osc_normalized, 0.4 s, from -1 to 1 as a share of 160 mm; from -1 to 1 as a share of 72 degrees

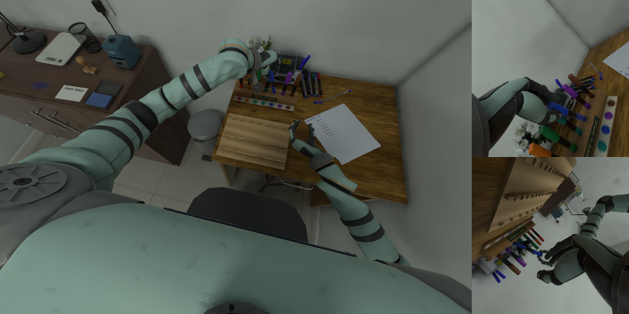R 432 -124 135, 100 -2 -1, 2 100 0, 24, tips 13 21 105, 17 58 106, 3 58 106. L 598 11 165, 31 -21 -93, -75 55 -37, 10, tips 12 -27 105, 20 -51 105, 5 -49 106. Base. Camera 125 14 577, 33 11 -94, 22 -97 -3

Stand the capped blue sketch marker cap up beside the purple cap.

[0.000, 0.000, 0.000, 0.000, 0.000, 0.000, 0.39, 0.000, 0.000, 0.000, 0.000, 0.000, 0.000, 0.000, 0.000, 0.000, 0.064, -0.050, 0.006, 0.066, 0.076, 0.000, 1.00, 0.000, 0.000, 0.000, 0.000, 0.000, 0.000, 0.000, 0.000, 0.000, 0.000, 0.000, 0.000]
